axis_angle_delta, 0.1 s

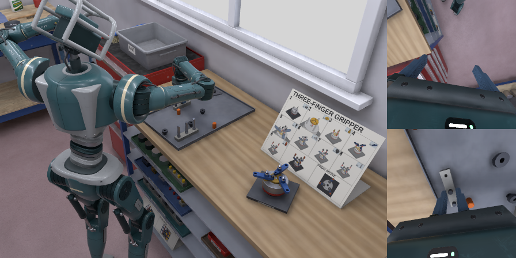R 536 -192 51, 0 0 -100, -52 -85 1, 22. L 331 248 288, 0 0 -100, -42 91 0, 110. Base. Camera -896 -809 1023, 75 29 -60, 36 -93 -1

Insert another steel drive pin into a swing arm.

right position: 0.1 0.3 -0.7; rotation: -0.19 -0.33 0.92 0.1
left position: 0.0 0.0 -0.1
base: 0.0 0.0 0.0
